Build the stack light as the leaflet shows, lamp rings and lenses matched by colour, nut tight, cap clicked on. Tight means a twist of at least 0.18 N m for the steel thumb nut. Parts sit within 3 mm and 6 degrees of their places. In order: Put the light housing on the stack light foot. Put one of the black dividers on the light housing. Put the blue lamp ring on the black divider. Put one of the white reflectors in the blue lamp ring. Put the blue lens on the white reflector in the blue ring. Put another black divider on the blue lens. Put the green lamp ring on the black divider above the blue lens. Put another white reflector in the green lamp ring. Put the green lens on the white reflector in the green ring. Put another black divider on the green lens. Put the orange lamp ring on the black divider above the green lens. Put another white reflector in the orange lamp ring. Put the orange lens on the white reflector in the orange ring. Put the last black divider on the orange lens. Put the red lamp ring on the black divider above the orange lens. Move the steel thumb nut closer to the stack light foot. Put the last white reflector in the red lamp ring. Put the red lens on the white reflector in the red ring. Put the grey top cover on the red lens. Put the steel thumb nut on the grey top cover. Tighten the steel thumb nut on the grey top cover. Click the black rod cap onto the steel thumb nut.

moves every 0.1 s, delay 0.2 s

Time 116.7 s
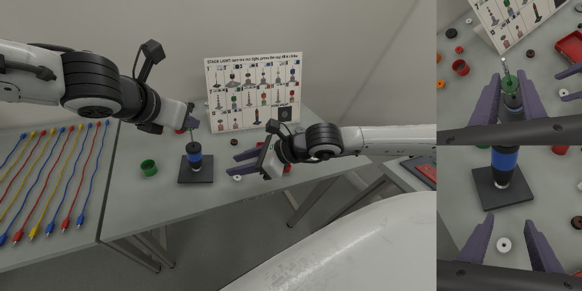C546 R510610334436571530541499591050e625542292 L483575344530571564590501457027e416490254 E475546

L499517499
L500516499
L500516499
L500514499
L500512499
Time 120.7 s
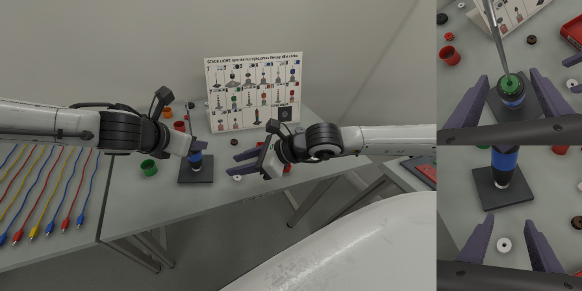C546 R510610334436571530541499591050e625542292 L483592344530571564590501457072e413504261 E475546

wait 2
R501503499 L497499495
R502507499 L495498489499499500500
R503512499 L493497484499497500500
R504515498 L490496480499496501500
R504516497 L484497478498496501500
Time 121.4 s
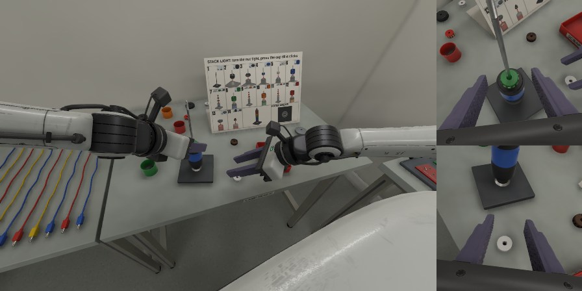C546 R511613334436571530541499591050e625543292 L481591340528571564591501459072e410503259 E475546

R504516497 L479499480498495501500e487492485
R503514498 L473503488498493501500e488496487
R503512499 L469506497498492500500e488500490
R502509499 L468509502498493500500
R501506499 L469509504498493501500
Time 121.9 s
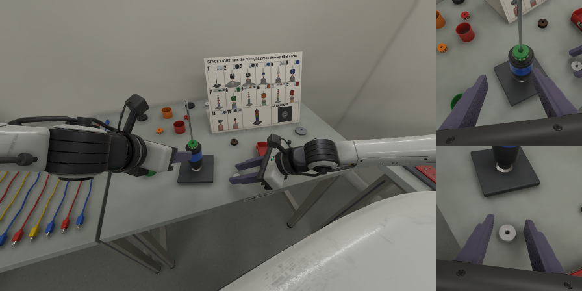C546 R513621333436571530541499591050e625544292 L468591332520574565595501470072e402501252 E475546

L468508504498493501500
R501501500 L468507504499493500500e486510491
L468509504499493500500e483516491
L469511505499493501500e483520493
L474515507499494501500e486523498
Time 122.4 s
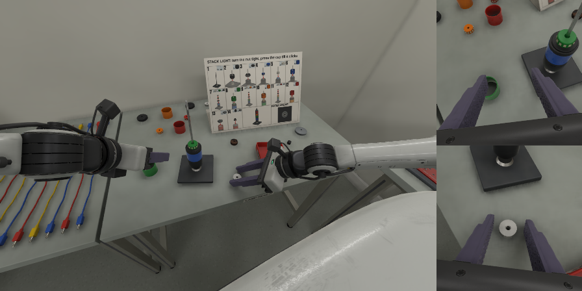C546 R513623332436571530541499591050e625544292 L450596334511575565598501483072e395505247 E475546

L480521509499495500500
L487526510499497500500
L493528509
L498527509
L500525509501499500500
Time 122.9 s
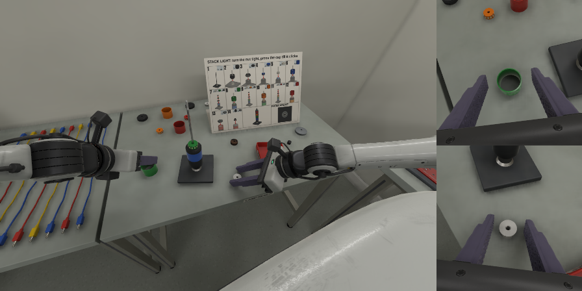C546 R513623332436571530541499591050e625545292 L440608339506577564599501490072e391518249 E475546

L501522507
L501518505500500500500e504511508
L500513504
L500509503
hold
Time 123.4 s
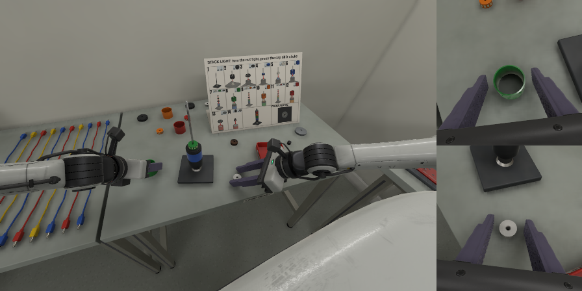C546 R513624332436571530541499591050e625545292 L441620343505577564600501490072e393527254 E475546

L500500501
hold
hold
R500500500500500500496
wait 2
R500500500500500500496
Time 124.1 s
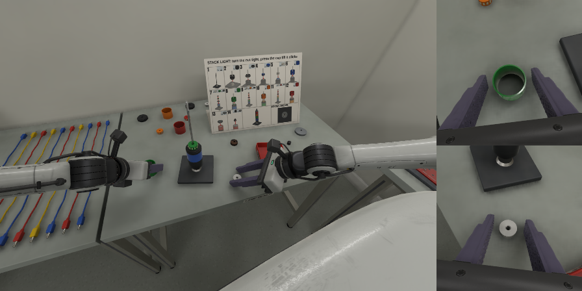C546 R513624332436571530541499591050e625545292 L441621343506577564600501490072e393528255 E475546

hold
R500500500500500500496
hold
R500500500500500500496
hold
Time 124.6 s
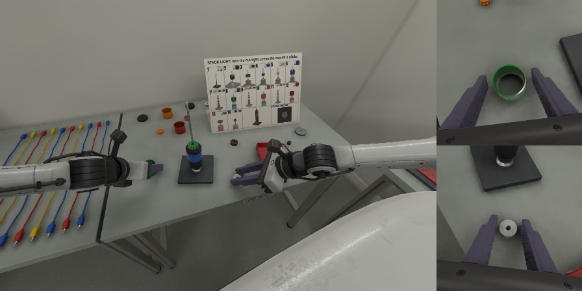C546 R513624332436571530541499591039e625545292 L441621343506577564600501490072e393528255 E475546

R500500500500500500496
hold
R500500500500500500496
hold
R500500500500500500496
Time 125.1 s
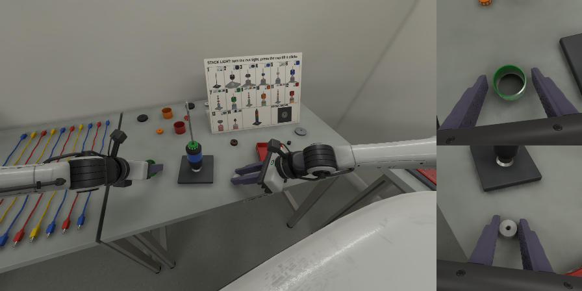C546 R513624332436571530541499591031e625545292 L441621343506577564600501490072e393528255 E475546

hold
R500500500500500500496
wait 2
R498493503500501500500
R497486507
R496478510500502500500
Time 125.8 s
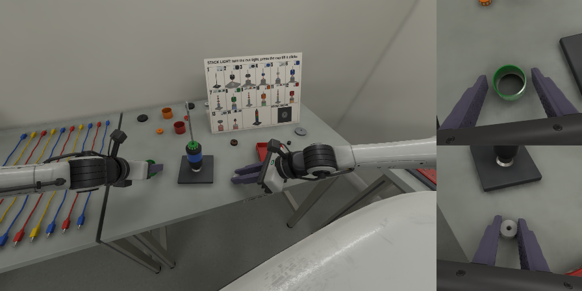C546 R513624332436571530541499591026e625545292 L441621343506577564600501490072e393528255 E475546

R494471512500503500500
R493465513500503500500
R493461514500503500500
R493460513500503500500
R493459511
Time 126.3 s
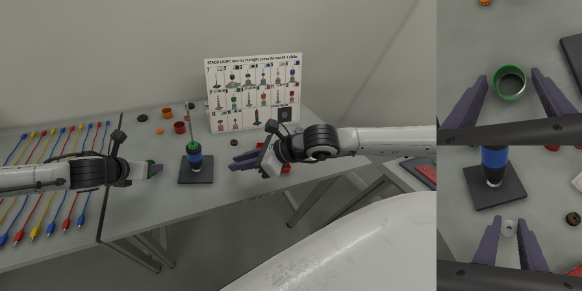C546 R511610338438571533545499589026e624543293 L441621343505577564600501490072e393528255 E475546

R493459509500502500500
R493459508500502500500
R493459508500502501500
R493460509501502501500
R493460510501502500500
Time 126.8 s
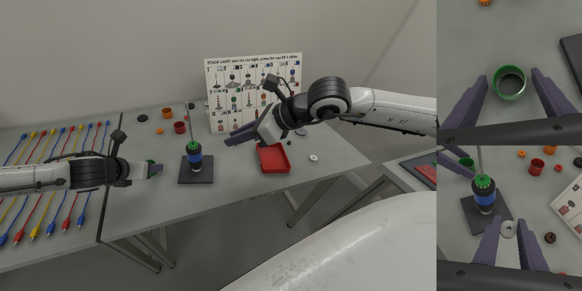C546 R507585344439571535550499587026e620545298 L441621343505577564600501490072e393528255 E475546

R493459510500503500500
R493459510
R493459510500502500500
R492459509500502500500
R488461507500503500500
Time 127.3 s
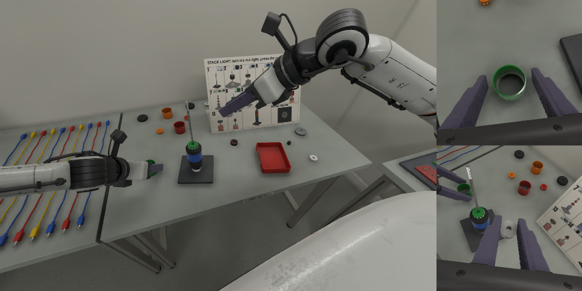C546 R503564349441571538553499585026e612547307 L441621343505577564600501490072e393528255 E475546

R478470500
R469482493501502500500
R467495489
R468505486
R473509486
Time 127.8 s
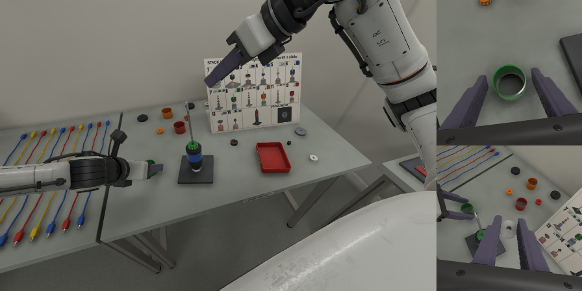C546 R491546350443571541557499582026e591543323 L441621343505577564600501491072e393528255 E475546

R479508488
R484506492
R489504494
R494502497
hold
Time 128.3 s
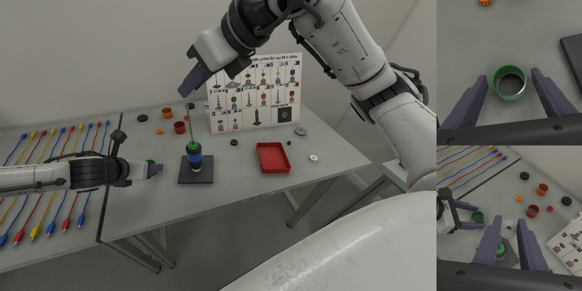C546 R480550344443571541557499582026e582544326 L441621343505577564600501490072e393528255 E475546

hold
hold
R500501500
R499502499
R499503499
R499504500
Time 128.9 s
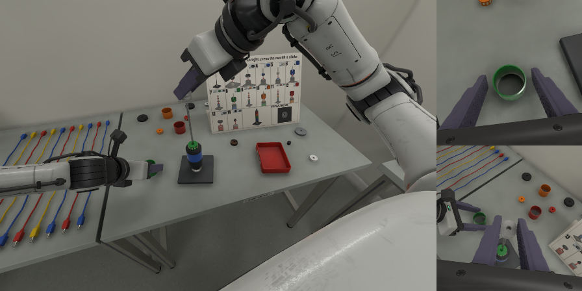C546 R478551343442571541557499582026e581544327 L441621343506577564600501490072e393528255 E475546

R500504500
R500504500
R500505500
R500506500
R500505500
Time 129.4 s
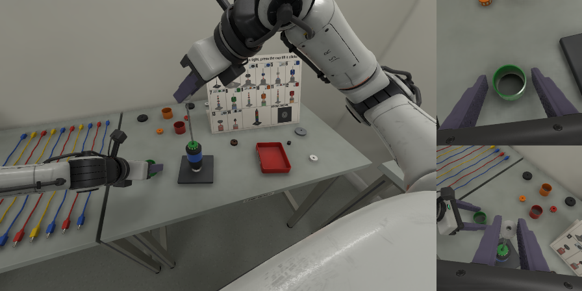C546 R478553343442571541557499582026e581545327 L441621343506577564600501490072e393528255 E475546

R500505500
R500505500
R500505501
R500505501
R500505500
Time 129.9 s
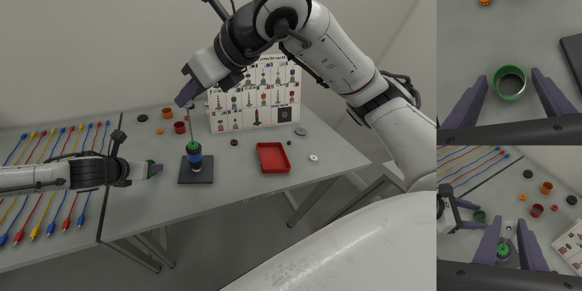C546 R478556343442571541557499582026e582547326 L441621343506577564600501490072e393528255 E475546

R500505500
R500505500
R500505500
R500505500
R500505500
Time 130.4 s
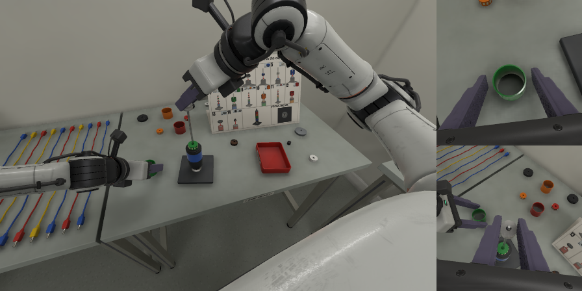C546 R478559343442571541557499582026e583548325 L441621343506577564600501490072e393528255 E475546

R500505500
R500506500
R500505500
R500504500
hold
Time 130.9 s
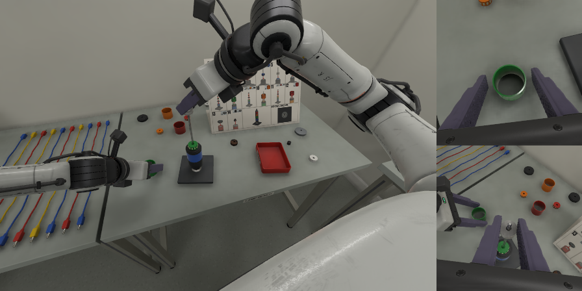C546 R478561343442571541557499582026e584550325 L441621343506577564600501490072e393528255 E475546

hold
hold
R500502500
R500506500
R500510500
R500512500
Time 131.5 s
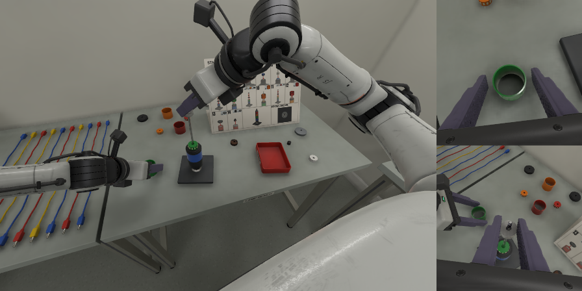C546 R478563343442571541557499582026e585551325 L441621343506577564600501490072e393528255 E475546

R500515500
R500516500
R500517500
R500517501
R500517501
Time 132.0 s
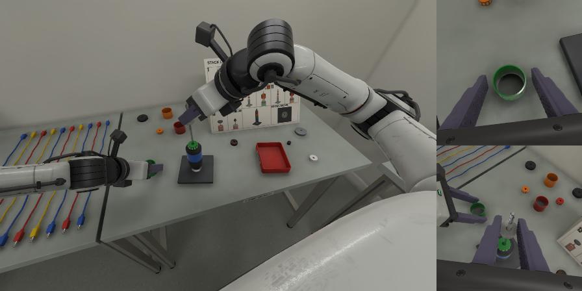C546 R478571343442571541557499582026e587554323 L441621343506577564600501490072e393528255 E475546

R500517501
R500517501
R500517501
R500516500
R500515500
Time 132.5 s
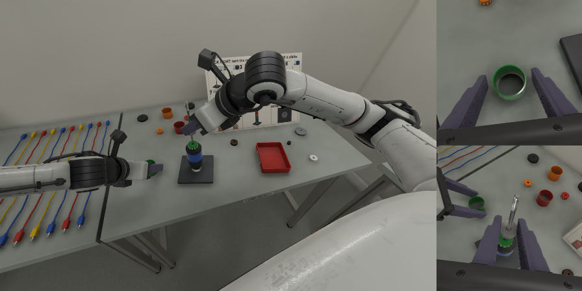C546 R478580343442571540556499583026e590558321 L441621343506577564600501490072e393528255 E475546

R500513500
R500511500
R500507500
R500505500
hold
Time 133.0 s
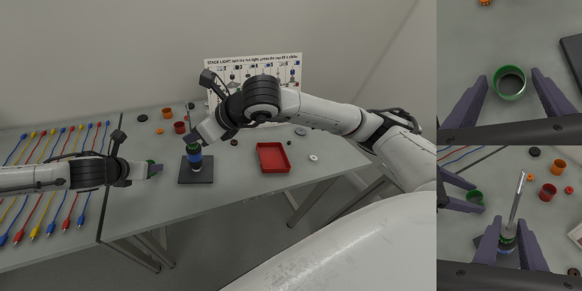C546 R478587343442571541557499582026e591561319 L441621343506577564600501490072e393528255 E475546

R500501500
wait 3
R500500500
R500501500
R500502500
R500502500
